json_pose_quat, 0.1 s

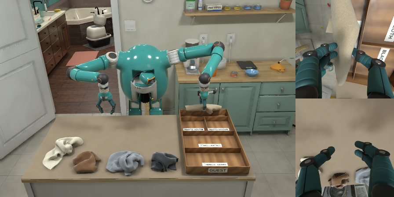R 467 -237 953, 0 0 -100, 8 100 0, 47, tips 0 -33 146, 12 31 147, -12 32 147. L 352 419 904, -17 7 -98, 99 -1 -17, 30, tips 0 22 145, 12 -25 147, -12 -25 147. Base. Camera 1977 69 1878, -87 -2 -48, 0 100 -3
{"right": {"position": [0.467, -0.237, 0.953], "rotation": [0.001, 0.042, 0.999, 0.000], "gripper": 0.047, "thumb": [0.000, -0.033, 0.146], "index": [0.012, 0.031, 0.147], "middle": [-0.012, 0.032, 0.147]}, "left": {"position": [0.352, 0.419, 0.904], "rotation": [0.084, -0.709, -0.699, 0.036], "gripper": 0.030, "thumb": [0.000, 0.022, 0.145], "index": [0.012, -0.025, 0.147], "middle": [-0.012, -0.025, 0.147]}, "base": [0.000, 0.000, 0.000]}

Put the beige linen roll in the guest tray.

{"right": {"index": [0.012, 0.032, 0.147]}, "left": {"position": [0.353, 0.419, 0.905], "gripper": 0.016, "thumb": [0.000, 0.012, 0.142], "index": [0.012, -0.014, 0.144], "middle": [-0.012, -0.013, 0.144]}}
